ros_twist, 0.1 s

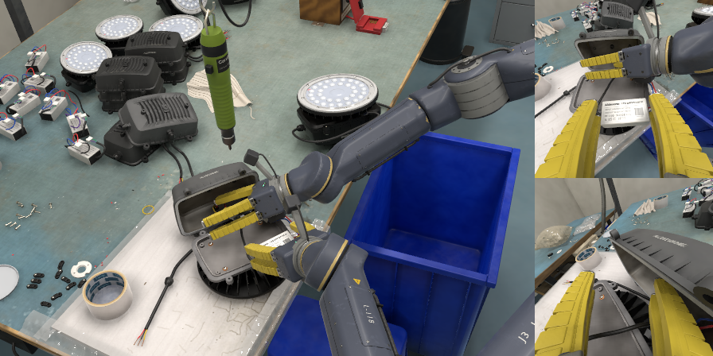R 734 353 73, 70 61 -37, 48 -78 -40, 87. L 569 355 106, 77 -29 -57, -35 -94 0, 77. Camera 80 889 964, 49 -53 -69, -78 -62 -8

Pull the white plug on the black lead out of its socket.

right_twist: {linear: {x: 0.000, y: 0.001, z: 0.000}, angular: {x: 0.00, y: 0.00, z: 0.00}}
right_gripper: {position: 0.088}
left_twist: {linear: {x: -0.038, y: -0.003, z: -0.002}, angular: {x: -0.05, y: -0.03, z: 0.10}}
left_gripper: {position: 0.054}
